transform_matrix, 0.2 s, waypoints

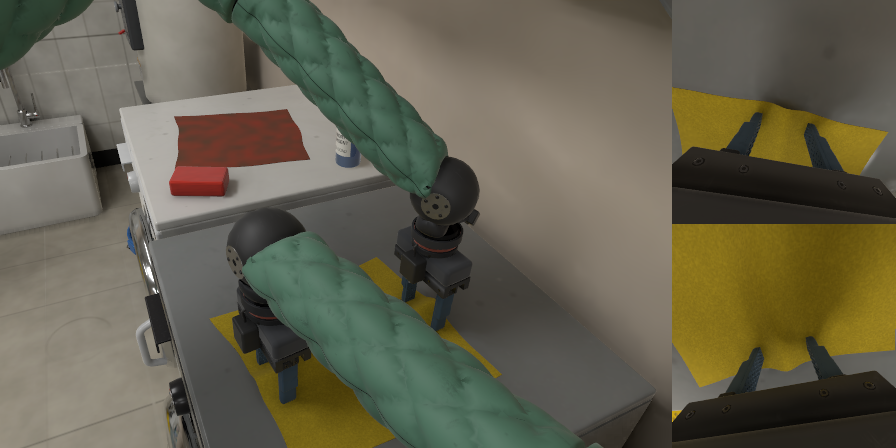R 536 222 14, 0 0 -100, 10 -99 0, 60. L 783 247 14, 0 0 -100, 11 -99 0, 60. Camera 409 -194 560, 36 73 -58, 90 -43 3
right matrix: 0.995 0.101 -0.001 0.536 0.101 -0.995 -0.001 0.222 -0.001 0.001 -1.000 0.014; gripper: 0.060
left matrix: 0.994 0.106 0.000 0.783 0.106 -0.994 0.000 0.247 0.000 0.000 -1.000 0.014; gripper: 0.060

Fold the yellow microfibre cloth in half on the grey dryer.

right matrix: 0.995 0.102 -0.002 0.536 0.102 -0.995 -0.002 0.222 -0.002 0.002 -1.000 0.011; gripper: 0.054
left matrix: 0.994 0.107 -0.001 0.783 0.107 -0.994 -0.001 0.248 -0.001 0.001 -1.000 0.010; gripper: 0.050
